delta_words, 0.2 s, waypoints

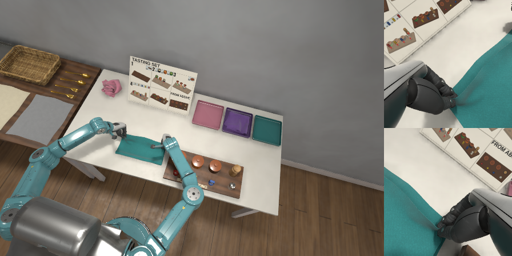R -62 1193 481, -24 96 -15, 8 17 98, 0, tips 16 41 125, 22 48 125, 8 48 126. L -299 1192 534, 12 96 -25, -43 -18 -88, 0, tips 12 -46 123, 21 -51 126, 5 -51 127. Base. Camera 2051, 9 89 46, 100 -10 0

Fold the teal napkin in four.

R right 1 down 4 away 4 tipaway 0t502526488i496485492m497490495 L right 1 down 4 away 5 tipaway 0t505480491i498518492m500510495 B500500500
